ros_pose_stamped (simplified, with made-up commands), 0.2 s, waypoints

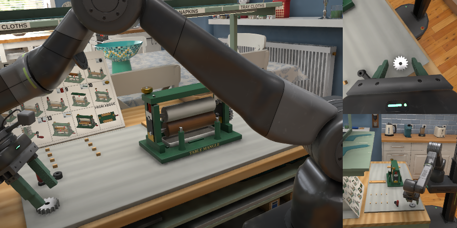R 412 448 832, -24 -44 -86, -88 48 0, 65. Base. Camera -240 480 1184, 84 -44 -32, -49 -87 -7
pose: {position: {x: 0.4124, y: 0.4485, z: 0.8322}, orientation: {x: 0.491, y: -0.831, z: 0.133, w: 0.225}}
gripper: {position: 0.0654}
base: {forward: 0.0000, left: 0.0000, turn_left: 0.000}

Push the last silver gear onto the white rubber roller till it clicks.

pose: {position: {x: 0.4115, y: 0.4496, z: 0.8266}, orientation: {x: 0.491, y: -0.831, z: 0.133, w: 0.225}}
gripper: {position: 0.0614}
base: {forward: 0.0000, left: 0.0001, turn_left: 0.000}
